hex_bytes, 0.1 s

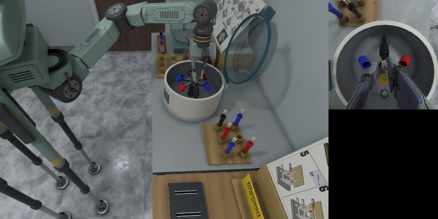R 150 532 639, 2 99 -16, -100 1 -6, 18. Base. Camera 732, 1 77 64, 100 -1 0

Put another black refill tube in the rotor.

8657B77F27FC8577FEC3D800800800
